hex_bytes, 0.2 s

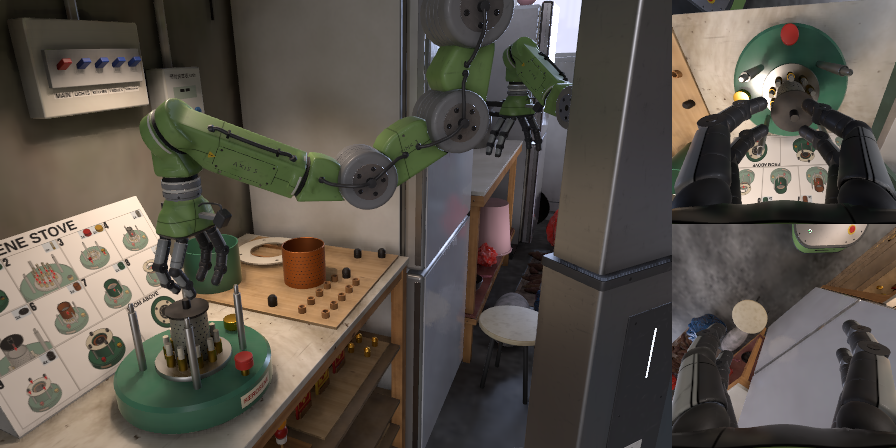R 498 271 1382, 0 100 0, -91 0 -41, 126, tips 18 -74 147, 18 74 147, -18 74 147, -18 -74 147. L -249 347 737, 0 100 0, -52 0 -85, 38, tips 18 27 147, 18 -26 147, -18 -27 147, -18 27 147. Base. Camera 542, -1 33 95, 100 4 0

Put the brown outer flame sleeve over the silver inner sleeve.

80080080080080080000080080080080080080080080080080080080078B6487F47FE8027E376080089280180077880180076F801800891801800800800
